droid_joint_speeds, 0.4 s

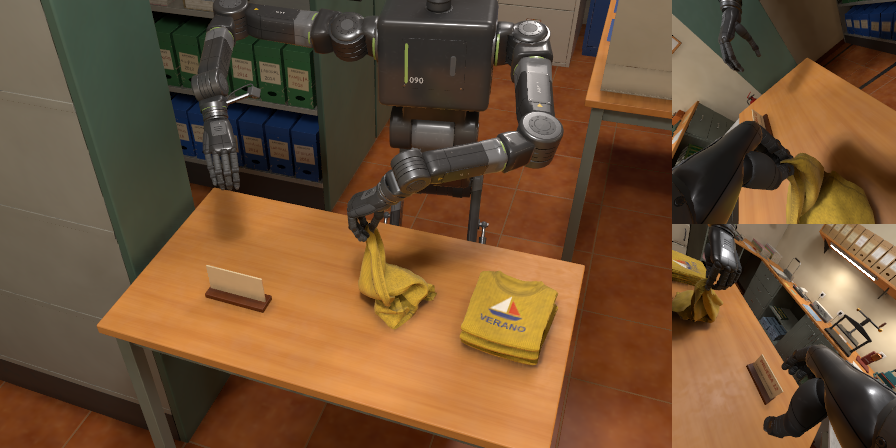R joints 61 100 -67 110 108 -37 -22, 400 -441 253, 16 7 -98, 89 42 18, 73, tips 15 3 124, 21 91 126, 4 91 126, -12 91 122, -27 93 108. L joints 78 9 -81 70 101 -65 -43, 472 -98 189, 0 1 -100, 14 99 1, 0, tips 16 -42 124, 22 -54 127, 4 -47 125, -12 -47 122, -28 -49 109. Torso joints 360. Base. Camera 1717 157 1260, -75 -20 -64, -22 98 -5

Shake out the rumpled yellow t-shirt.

[0.00, 0.00, 0.00, 0.00, 0.00, 0.00, 0.00, 0.24, 0.000, 0.000, 0.000, 0.000, 0.000, 0.000, 0.000, 0.000, 0.000, 0.000, 0.000, 0.000, 0.000, 0.000, 0.000, -0.17, -0.28, -0.15, -0.19, -0.20, 0.16, 0.04, 1.00, 0.000, 0.000, 0.000, 0.000, 0.000, 0.000, 0.000, 0.000, 0.000, 0.000, 0.000, 0.000, 0.000, 0.000, 0.000, 0.000, 0.000, 0.000, 0.000]
